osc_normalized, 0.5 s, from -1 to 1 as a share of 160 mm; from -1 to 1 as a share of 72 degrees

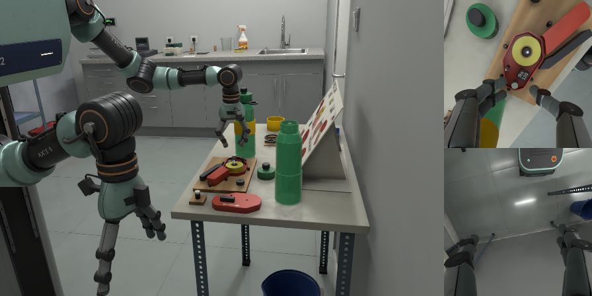R 544 -237 164, 0 0 -100, 0 100 0, 126, tips 0 -75 146, 12 74 147, -12 74 147. L 452 490 96, 0 0 -100, -81 -58 0, 37, tips 0 27 146, 12 -27 147, -12 -26 146. Base. Camera 884 -638 536, -36 86 -36, 93 37 -5

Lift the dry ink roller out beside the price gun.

[0.000, 0.000, 0.000, 0.000, 0.000, 0.000, -1.00, 0.000, 0.000, 0.000, 0.000, 0.000, 0.000, 0.000, 0.000, 0.000, -0.010, 0.031, -0.045, 0.000, 0.000, 0.000, 0.61, 0.000, -0.026, -0.007, 0.000, 0.028, -0.007, 0.000, 0.021, -0.006, 0.000, 0.000, 0.000]
